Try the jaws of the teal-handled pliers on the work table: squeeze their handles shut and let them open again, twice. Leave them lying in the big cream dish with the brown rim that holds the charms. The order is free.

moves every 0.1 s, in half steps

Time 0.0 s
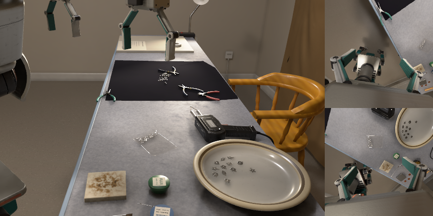C525 R493551441500600500576500434144e441490374 L415554514500600500576500435144e343502555

hold
L489500501
L471500501e489512526
L446500502e474514543
L421500502e460512552
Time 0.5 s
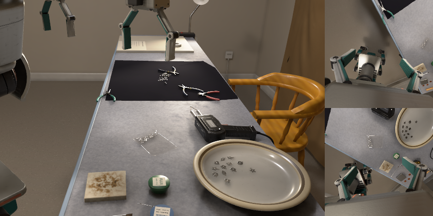C525 R493551441500600500576500434144e441490374 L411554514500600500576500435144e341504559

L419498502
L430498500
L455500499
hold
hold
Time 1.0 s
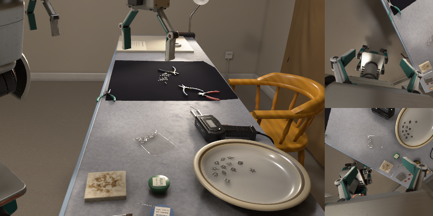C525 R493551441500600500576500434144e441490374 L398554514501600500576500435144e333504566

hold
L500500500
hold
R501500498502498501500
R502500494502496501500
R503500490504494501500
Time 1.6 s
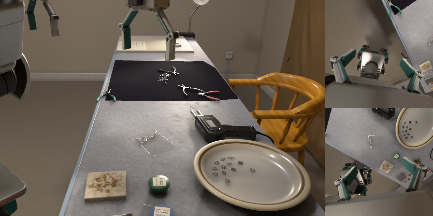C525 R493551441500600501576501435144e441490374 L398554514500600500576500435144e333504566

R503500488506492500500
R502500486510488501500
R503500482512484501500
R503502480514482502500
R505502481516478502500e508540453
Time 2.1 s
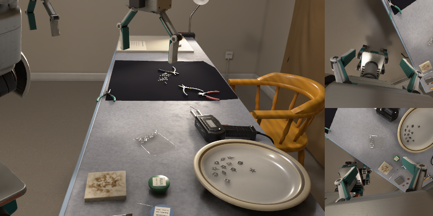C525 R493551437499600508582506443144e441494367 L398554514500600500576500435144e333504566

R505504481518476501500e512550447
R505506481521472499500e514556446
R503510482521468499500e512560445
R502512486523464498500e515566448
R500514492526460496500e519572449
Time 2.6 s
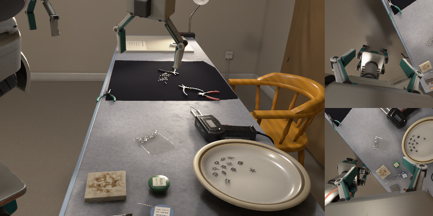C525 R494553433496597523592513464144e444507355 L398554514500600500576500435144e333504566

R501514498528456495500e523580452
R499514504529452493500e527584459
R497516512530450489500e533590467
R496516524530446487500e538592475
R491514533531442483500e541594484
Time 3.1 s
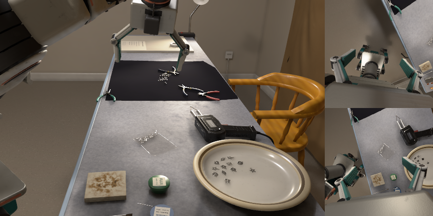C525 R494556435489590542599511503144e450526346 L398554514500600500576500435144e333504566

R488510540532438479500e547594496
R485506552533436476500e552594507
R482500561534434474500e559592521
R478494571535432470500e563586535
R471490579535430470500e568578549
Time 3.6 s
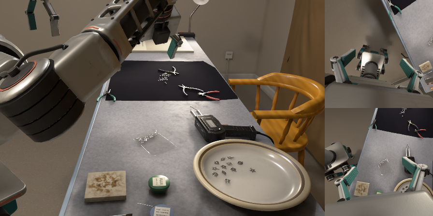C525 R490557446480580557586486549144e462546348 L398554514500600500576500435144e333504566

R469490589531432469500e574570565
R466492599525440474500e580562583
R469502605517452482500e579550595
R473516613505468495500e573538608
R476532618492486506500e566526612
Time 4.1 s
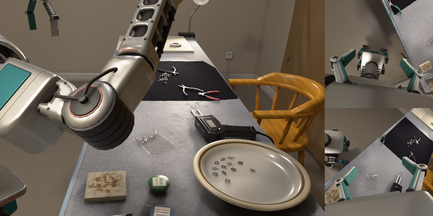C525 R484557467468574559554463575144e479559367 L398554514500600500576500435144e333504566

R475546620481502516500e560520621
R473560619470514521500e550518625
R471570619463522523500e543514629
R466576615457528522500e533510628
R461578612456532518500
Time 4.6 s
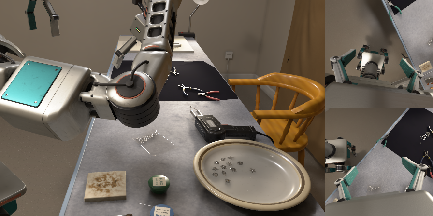C525 R477570493461580545564489576144e490563395 L398554514500600500576500435144e333504566

R456576606456534511500
R451574601457532505500
R449570592458532502500
R447566585461532498500
R446562579465532493500e488488609
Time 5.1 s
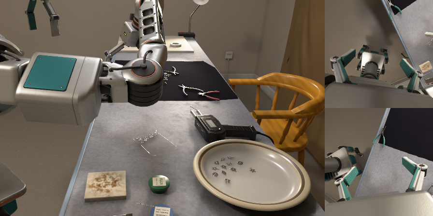C525 R467586515465590525581516557144e491563423 L398554514500600500576500435144e333504566

R446556573468532488500
R448552565471530484500
R450548557475530483500
R454544552477528484500
R457540547482526483500
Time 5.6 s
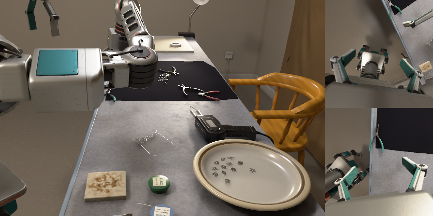C525 R455597529478597510593517532144e486561445 L398554514500600500576500435144e333504566

R460534541484524481500
R464530536488522482500e472484561
R467526531490518483500
R475522526491516485500
R478520521493514486500
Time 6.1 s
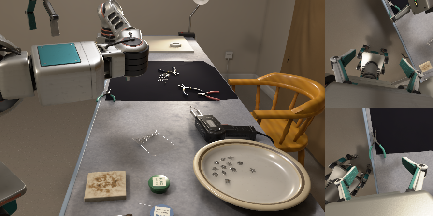C525 R447604537492600502599507516144e480558459 L398554514500600500576500435144e333504566

R483516518497512489500
R484512514498510491500
R489508510498508493500
R492504506
hold
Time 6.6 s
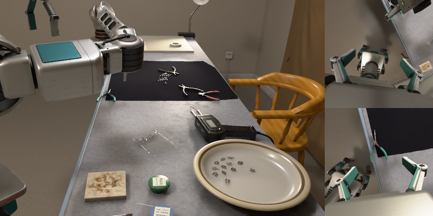C525 R444606540499600500600501508144e476557464 L398554514500600500576500435144e333504566

R499500502501500498500
hold
hold
hold
R499514502500500500461
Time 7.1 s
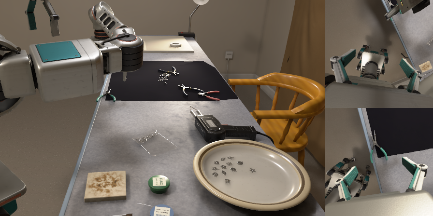C525 R444606541500600500600500508144e476557464 L398554514500600500576500435144e333504566

R499530504
R498554506500498500500
R498566506500496500500
R499568504
R499558502
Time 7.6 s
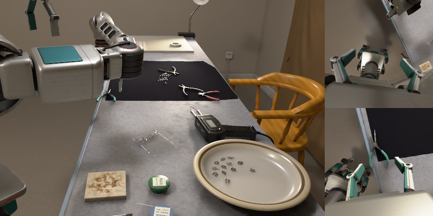C525 R444617542500600500600500510105e476563465 L398554514500600500576500435144e333504566

R500544500
R500532500
R500520500
hold
hold
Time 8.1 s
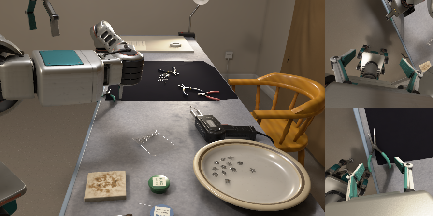C525 R444624542500600500600500510105e476568465 L398554514500600500576500435144e333504566

hold
R500500500500500500460
R500500500500500500460
R500500500500500500460
R500500500500500500460
R500500500500500500469
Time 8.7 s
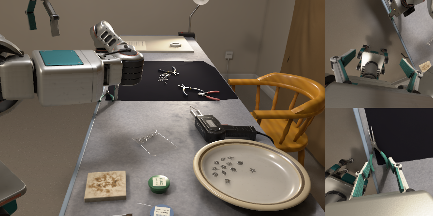C525 R444624542500600500600500510065e476568464 L398554514500600500576500435144e333504566

hold
hold
hold
hold
hold
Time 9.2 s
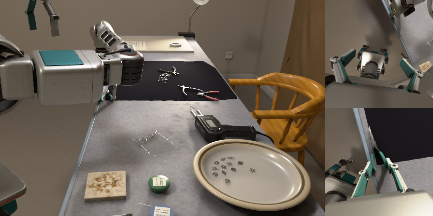C525 R444624542500600500600500510049e476568464 L398554514500600500576500435144e333504566

hold
R498484499
R499464498
R503436497
R506420493
R509426490
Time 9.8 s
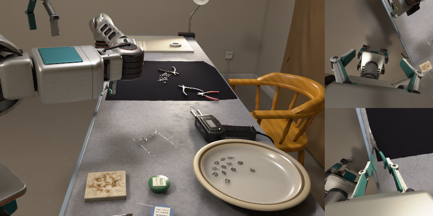C525 R444615541500600500600500510049e476562464 L398554514500600500576500435144e333504566

R511444488
R508470492
hold
hold
hold
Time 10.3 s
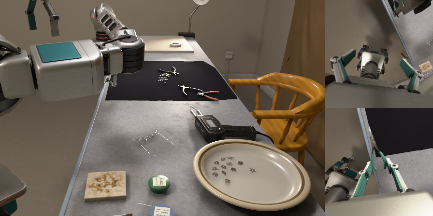C525 R446608540500600500600500510049e477557463 L398554514500600500576500435144e333504566

R512490487
R526482472
R549472447502502501500
R565470426499506502500
R577474410499510502500
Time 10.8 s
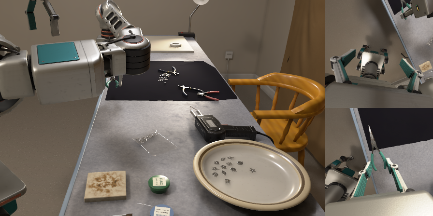C525 R454603530500600501600500508049e482555454 L398554514500600500576500435144e333504566

R583482404498512501500
R588490399498514499500
R591496397498516499500
R589500397498518499500 L500500500
R588502399498520499500
